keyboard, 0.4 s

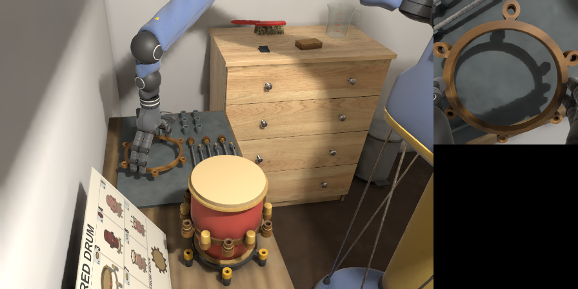R -190 721 961, -1 100 0, -35 0 -94, 152, tips 0 -105 168, 15 105 169, -15 104 169. Base. Camera 782, 2 58 81, 100 -3 0

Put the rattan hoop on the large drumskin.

> r1 w1 middle 0 -1 1
